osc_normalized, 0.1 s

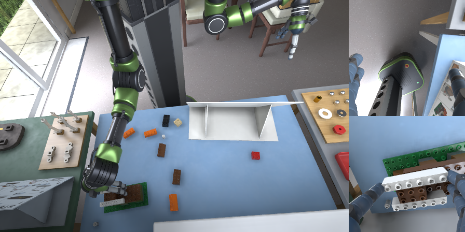R 329 -578 90, 6 -6 -100, 58 82 -1, 93, tips 0 -42 146, 12 65 146, -12 71 147. L 328 441 217, 0 0 -100, 82 -58 0, 126, tips 0 75 145, 12 -74 147, -12 -74 147. Base. Camera 634 -374 863, -46 24 -86, 60 79 -10

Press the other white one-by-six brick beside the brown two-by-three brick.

[0.002, 0.003, -0.005, 0.000, 0.000, 0.000, -0.24, 0.000, 0.000, 0.000, 0.000, 0.000, 0.000, 0.000, 0.000, 0.000, 0.000, 0.000, 0.000, 0.000, 0.000, 0.000, -1.00, 0.000, 0.000, 0.000, 0.000, 0.000, 0.000, 0.000, 0.000, 0.000, 0.000, 0.000, 0.000]
